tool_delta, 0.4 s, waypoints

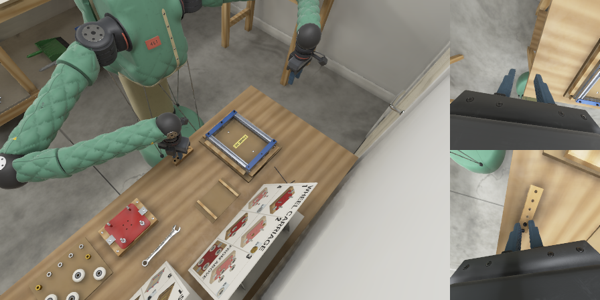R -177 929 501, 0 100 0, 97 0 -22, 16. L 312 822 825, 0 100 0, -68 0 -73, 40. Base. Camera 974, 1 87 49, 100 -2 0

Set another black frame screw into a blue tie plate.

R501500511 L500500500 B500500500
